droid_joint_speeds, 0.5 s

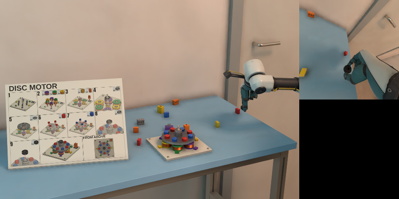R joints -7 44 110 7 -106 102, 324 -519 73, 1 -1 -100, -10 -100 1, 13, tips 15 27 124, 15 67 125, 7 44 65, -10 41 57, -21 40 52. Torso joints 369. Base. Camera 699 1291 781, 1 -94 -35, -100 -1 -1

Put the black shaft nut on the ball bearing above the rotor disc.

[0.60, -0.67, -0.18, -0.68, 0.03, -0.97, 1.00, 0.000, 0.000, 0.000, 0.000, 0.000, 0.000, 0.000, 0.002, -0.001, -0.001, 0.005, -0.003, -0.001, 0.002, 0.000, 0.000, 0.000, 0.000, 0.000]
